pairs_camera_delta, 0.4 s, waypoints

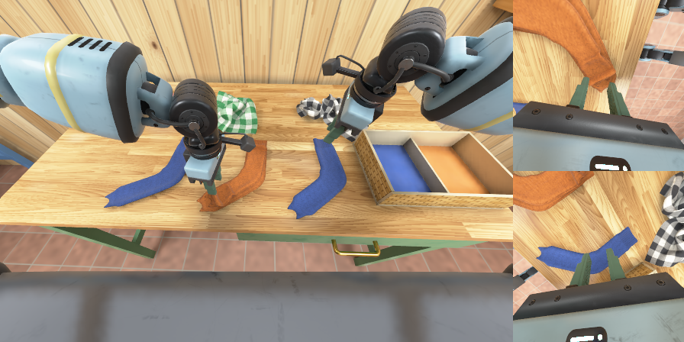R 189 -96 433, -14 38 92, 40 -82 40, 29. L -107 31 436, -4 63 78, -15 77 -62, 35. Base. Head 0 55. Camera 1247, 0 -57 -82

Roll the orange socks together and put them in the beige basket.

R: position x=-34 y=+21 z=-8 rotation rx=+3.8 ry=+0.4 rz=+6.6 grip=-7 | L: position x=-5 y=-1 z=-5 rotation rx=+1.9 ry=-9.7 rz=-14.4 grip=-1 | base forward=+0 left=+0 turn_left=+0.0
